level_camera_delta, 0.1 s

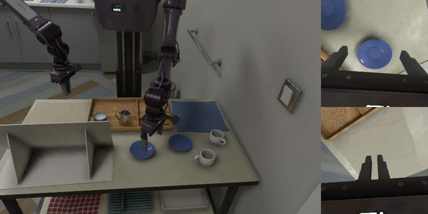R -397 598 913, 0 100 0, -29 0 -96, 11. L 12 664 690, 0 100 1, -50 0 -86, 110. Base. Camera 758, 4 58 81, 100 -7 0

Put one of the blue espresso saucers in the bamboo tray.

R456498501500506500500 L491515502500507500500 B500500500
